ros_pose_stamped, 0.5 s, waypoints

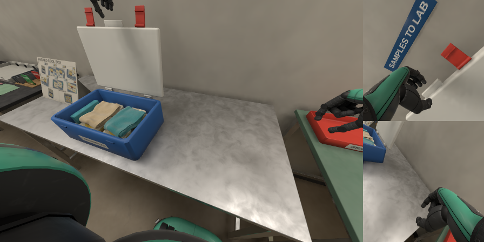R 480 -268 1091, 9 17 -98, 80 57 17, 14, tips 15 26 125, 15 68 126, 7 43 74, -10 40 66, -22 39 60. L 622 535 1333, 35 31 -89, -93 0 -37, 40, tips 15 -19 125, 21 -74 125, 4 -74 125, -13 -75 122, -28 -77 109. Base. Head 20 40. Camera 116 29 1344, 66 26 -70, 34 -94 -3
right_pose: {position: {x: 0.4801, y: -0.2676, z: 1.0908}, orientation: {x: 0.455, y: 0.885, z: 0.096, w: 0.004}}
right_gripper: {position: 0.0144}
right_thumb: {thumb_x: 0.0151, thumb_y: 0.0260, thumb_z: 0.1246}
right_index: {index_x: 0.0153, index_y: 0.0677, index_z: 0.1257}
right_middle: {middle_x: 0.0067, middle_y: 0.0430, middle_z: 0.0737}
right_ring: {ring_x: -0.0098, ring_y: 0.0401, ring_z: 0.0658}
right_little: {little_x: -0.0217, little_y: 0.0394, little_z: 0.0596}
left_pose: {position: {x: 0.6225, y: 0.5349, z: 1.3328}, orientation: {x: -0.707, y: 0.665, z: -0.023, w: 0.238}}
left_gripper: {position: 0.0398}
left_thumb: {thumb_x: 0.0153, thumb_y: -0.0193, thumb_z: 0.1245}
left_index: {index_x: 0.0209, index_y: -0.0740, index_z: 0.1254}
left_middle: {middle_x: 0.0041, middle_y: -0.0743, middle_z: 0.1254}
left_ring: {ring_x: -0.0127, ring_y: -0.0747, ring_z: 0.1219}
left_little: {little_x: -0.0275, little_y: -0.0766, little_z: 0.1089}
base: {forward: 0.0000, left: 0.0000, turn_left: 0.000}
head: {pan: 0.351, tilt: 0.697}

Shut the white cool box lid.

right_pose: {position: {x: 0.4801, y: -0.2676, z: 1.0908}, orientation: {x: 0.454, y: 0.886, z: 0.097, w: 0.004}}
right_thumb: {thumb_x: 0.0152, thumb_y: 0.0260, thumb_z: 0.1246}
right_index: {index_x: 0.0153, index_y: 0.0675, index_z: 0.1257}
right_middle: {middle_x: 0.0066, middle_y: 0.0430, middle_z: 0.0737}
right_ring: {ring_x: -0.0099, ring_y: 0.0403, ring_z: 0.0652}
right_little: {little_x: -0.0215, little_y: 0.0395, little_z: 0.0598}
left_pose: {position: {x: 0.6778, y: 0.5363, z: 1.3317}, orientation: {x: -0.707, y: 0.668, z: -0.012, w: 0.231}}
left_gripper: {position: 0.0396}
left_thumb: {thumb_x: 0.0154, thumb_y: -0.0192, thumb_z: 0.1245}
left_ring: {ring_x: -0.0127, ring_y: -0.0745, ring_z: 0.1218}
left_little: {little_x: -0.0274, little_y: -0.0768, little_z: 0.1089}
base: {forward: 0.0000, left: -0.0002, turn_left: 0.000}
